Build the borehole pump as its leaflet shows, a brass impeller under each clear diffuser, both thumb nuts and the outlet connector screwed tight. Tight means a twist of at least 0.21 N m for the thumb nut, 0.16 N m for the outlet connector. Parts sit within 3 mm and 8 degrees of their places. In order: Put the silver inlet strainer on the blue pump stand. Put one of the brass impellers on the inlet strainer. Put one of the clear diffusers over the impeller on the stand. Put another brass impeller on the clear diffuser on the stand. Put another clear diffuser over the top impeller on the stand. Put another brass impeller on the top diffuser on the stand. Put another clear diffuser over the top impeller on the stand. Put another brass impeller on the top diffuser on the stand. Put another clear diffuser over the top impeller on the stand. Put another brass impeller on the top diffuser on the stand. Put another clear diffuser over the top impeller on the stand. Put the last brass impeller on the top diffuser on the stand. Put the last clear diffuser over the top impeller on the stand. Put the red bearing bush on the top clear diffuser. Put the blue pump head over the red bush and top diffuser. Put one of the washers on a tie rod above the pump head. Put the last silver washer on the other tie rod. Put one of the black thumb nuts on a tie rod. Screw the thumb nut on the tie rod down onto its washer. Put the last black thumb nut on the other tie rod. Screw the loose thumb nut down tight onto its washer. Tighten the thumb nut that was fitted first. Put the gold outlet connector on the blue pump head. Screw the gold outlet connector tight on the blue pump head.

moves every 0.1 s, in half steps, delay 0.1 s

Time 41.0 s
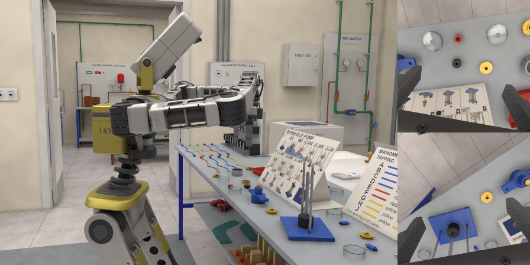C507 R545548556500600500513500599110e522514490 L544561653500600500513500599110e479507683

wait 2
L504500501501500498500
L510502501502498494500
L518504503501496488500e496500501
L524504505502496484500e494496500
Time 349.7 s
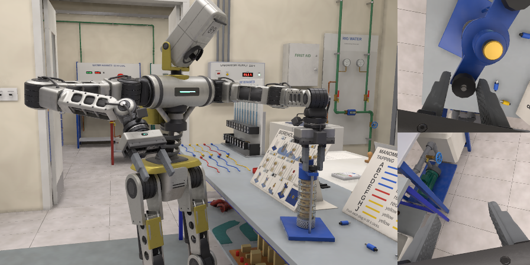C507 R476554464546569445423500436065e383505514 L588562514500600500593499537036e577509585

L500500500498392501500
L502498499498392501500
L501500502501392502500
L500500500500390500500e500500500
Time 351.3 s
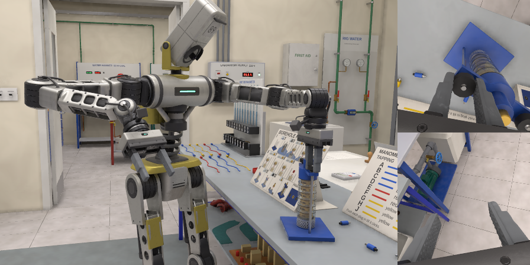C507 R476554464546569445423500436065e383504514 L588562514500600500470500595027e577509585

L500500500500586500500
L498500501500604500500
L499500503500608500500
L499500503500610500500e503494501
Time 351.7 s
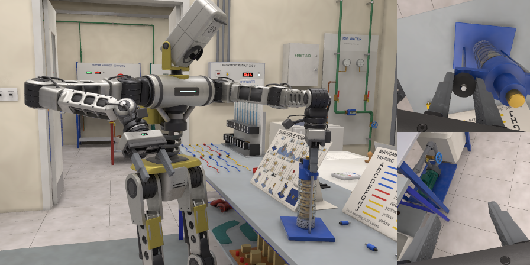C507 R476555464546570445423500436065e383505514 L588562514500600500540500591027e577509585

L499500503500610500500
L499500503500608500500
L499500503500608500500
L501500502500608500500
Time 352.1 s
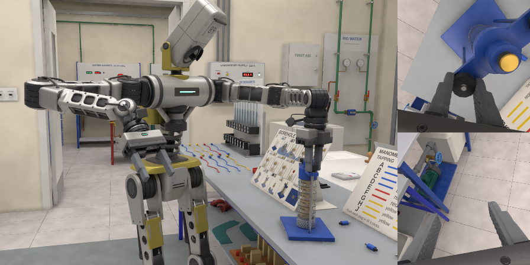C507 R476554464546570445423500436065e383505514 L588562514500600500594500533027e577508585

L501500502500610500500e501492502
L501500502500610500500
L501500502500608500500
L501500502500608500500
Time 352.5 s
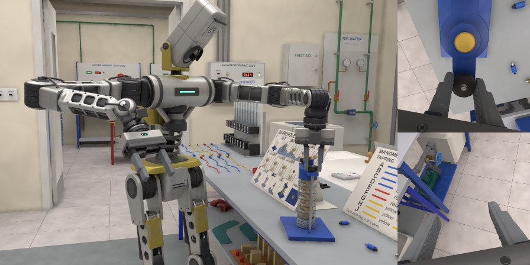C507 R476555464546569445423500436065e383505514 L588562514500600500588500453027e577508585

L501500502500608500500
L501500502500608500500
L501500502500608500500e502494504
L501500502500610500500
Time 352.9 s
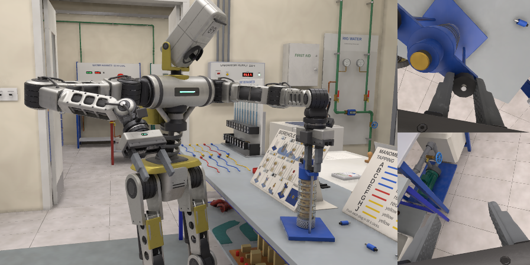C507 R476554464546569445423500436065e383505514 L588562514500600500527500404027e577508585

L501500502500610500500
L501500502500608500500
L501500502500608500500
L501502502500608500500e503494505
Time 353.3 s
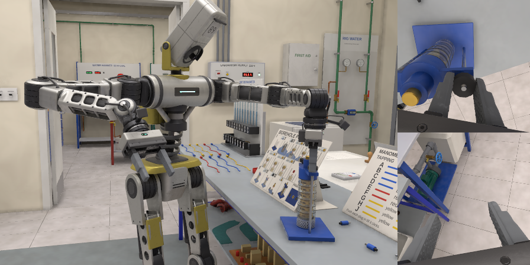C507 R476554464546569445423500436065e383505514 L588562514500600500447500415027e577508585

L501502502500604500500
L501500502500586500500
L500500500500562500500
L500500500500534500500
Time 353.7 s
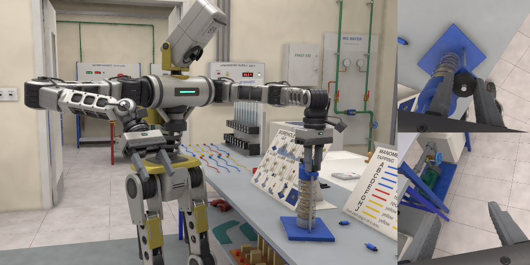C507 R476555464546569445423500436065e383505514 L588562514500600500407500463027e578507586

hold
hold
L501500502500500500515
L500500500500500500510
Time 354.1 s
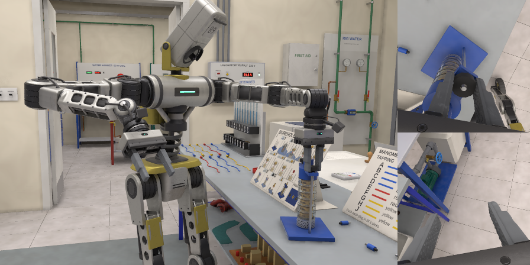C507 R476554464546569445423500436065e383505514 L588562514500600500405500468041e578507586

L500500500
hold
L500500500500492500500
L500500500500454500500
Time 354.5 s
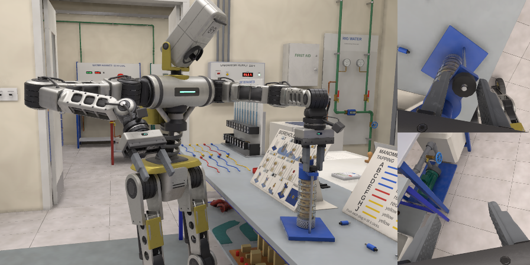C507 R476554464546569445423500436065e383505514 L588563514500600500406500466037e578507586

L500500500500414500500
L500500500500396500500e500496500
L500502500500392500500
L500500500500392500500
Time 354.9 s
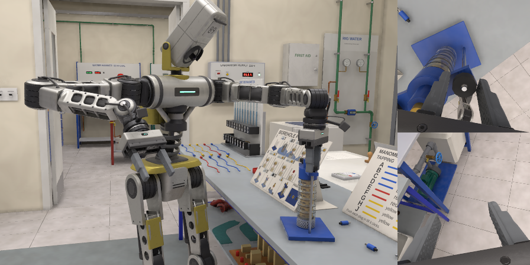C507 R476554464546569445423500436065e383505514 L588563514500600500452500412037e578507585

L500500500500392500500
L500500500500390500500
L500500500500390500500e500496500
L500500500500392500500
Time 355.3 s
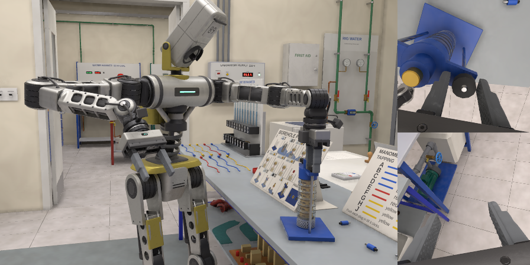C507 R476554464546569445423500436065e383505514 L588563514500600500531500405037e578508585

L500500500500392500500
L500502500500392500500
L500500500500392500500
L500500500500392500500e500498500
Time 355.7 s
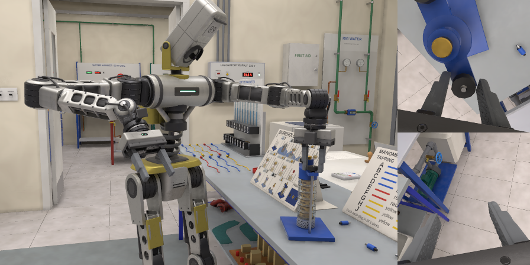C507 R476554464546569445423500436065e383505514 L588563514500600500591500458037e577508585

L500500500500390500500
L500498500500390500500
L500500500500392500500
L500500500500392500500e500500500
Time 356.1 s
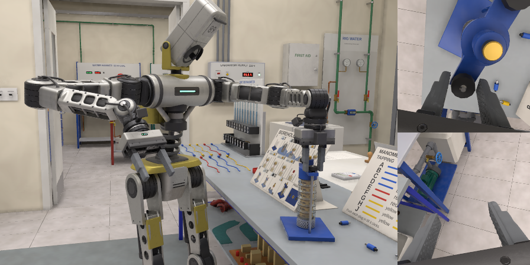C507 R476554464546569445423500436065e383504514 L588563514500600500593500537037e577509585

L500500500500392500500
L500500500500392500500
L498500501500392500500e501498502
L500500500500390500500
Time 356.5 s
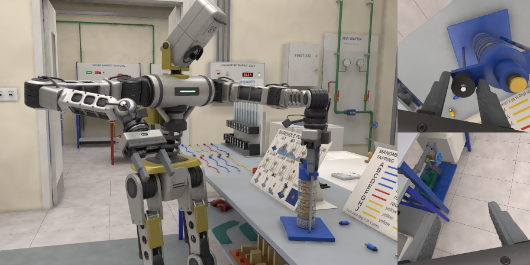C507 R476554464546569445423500436065e383505514 L588563514500600500536500593037e577509585

L500498500498394501500
L500500500498414501500
L500502500500438500500
L500500500500468500500
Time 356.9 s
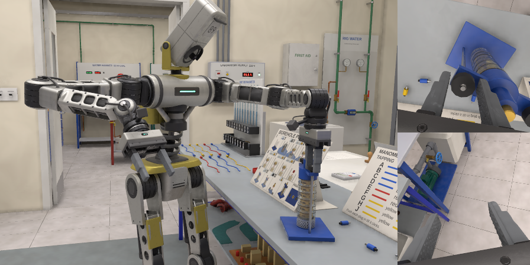C507 R476554464546569445423500436065e383505514 L588563514500600500472500596037e577509586

L500500500500490500500
hold
L500500500500500500476
hold
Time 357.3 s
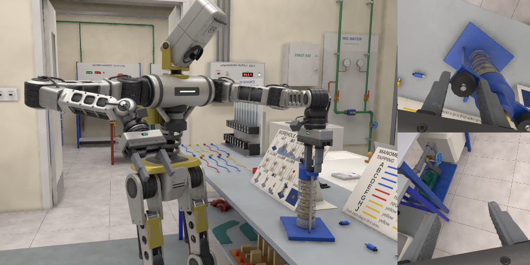C507 R476554464546569445423500436065e383505514 L588563514500600500468500595032e578509586

hold
hold
L498500501500508500500
L498500501500546500500
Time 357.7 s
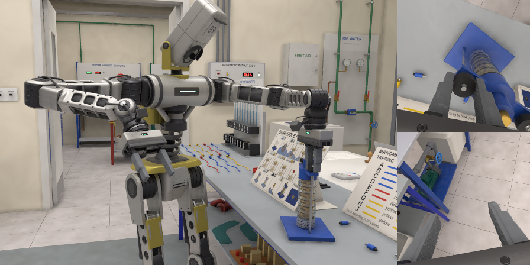C507 R476554464546569445423500436065e383505514 L588563514500600499470500595027e578509586

L498500501500586500500e501494497
L498500501500604500500
L498500501500608500500
L499500503500610500500
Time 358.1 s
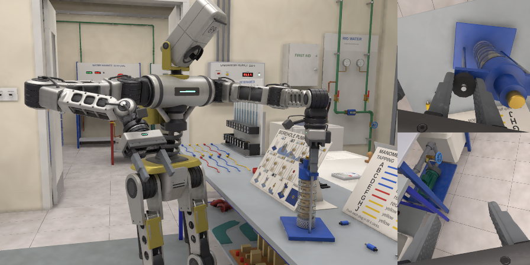C507 R476555464546570445423500436065e383505514 L588563514500600500539500592027e578509586

L499500503500610500500e502492499
L499500503500610500500
L499500503500610500500
L499500503500610500500
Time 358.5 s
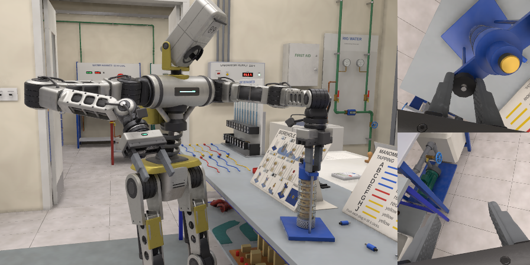C507 R476555463546570445423500436065e383505514 L588563514500600500594500535027e577508585

L499500503500610500500
L501500502499610498500
L501500502499612498500e504492503
L501500502500610500500
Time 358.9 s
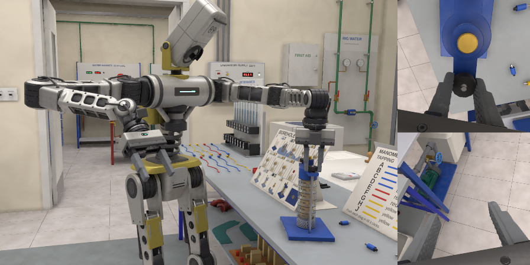C507 R476555464546569445423500436065e383505514 L588563514500600500590500456027e577508585

L501500502499610498500
L501500502499610498500
L501500502500608500500
L501500502500590500500
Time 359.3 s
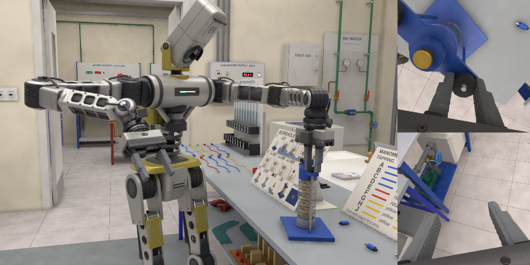C507 R476554464546569445423500436065e383505514 L588563514500600500533500406027e577508585

L501500502500568500500
L501500502500540500500
hold
hold
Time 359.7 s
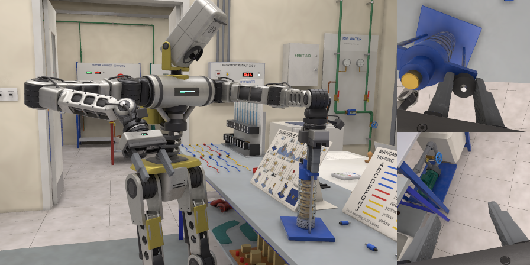C507 R476554464546569445423500436065e383505514 L588563514500600500504500400027e577508585

L501500502499504498515
L501500502499504498509
hold
hold
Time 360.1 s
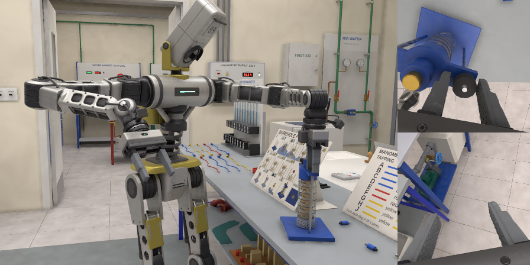C507 R476554464546569445423500436065e383505514 L588563514500600500502500400036e578508586

L500498500
L500486500
L500472500e501480497
L499458503500494500500e504470500
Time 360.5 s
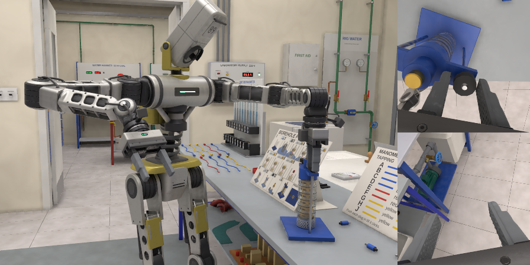C507 R476554464546569445423500436065e383505514 L588560514501600500502500400036e578506586

L500452509501488502503
L501460515501478502500
L503472519500470500500
L502482521500466500500
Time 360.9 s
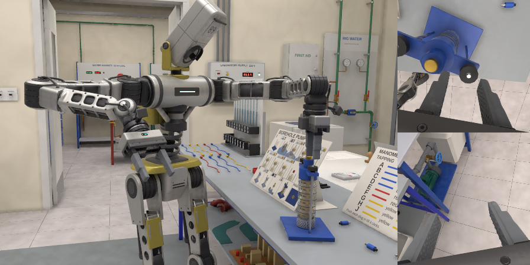C507 R476554464546569445423500436065e383505514 L589551517500600500517500401039e580502589

L501486524500464500500
L501492524500462500500
L503498523500462500500
L501500524500462500500
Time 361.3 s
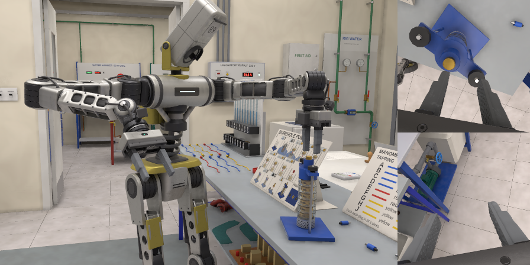C507 R476554464546569445423500436065e383505514 L589549522500600500544500410039e584502594

L502500526500462500500
L502500526501462502500
L501500524501462502500
L501502524500462500500e513496520
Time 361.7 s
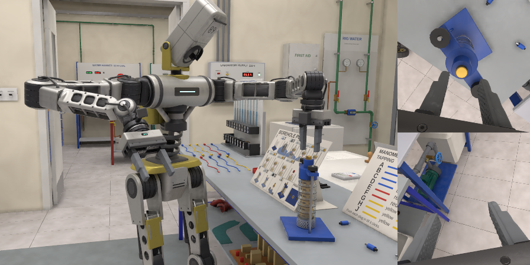C507 R476554464546569445423500436065e383505514 L589549528500600500568500427039e588503599

L502502526500462500500
L502500526500464500500
L501498524500464500500
L501502524501462502500
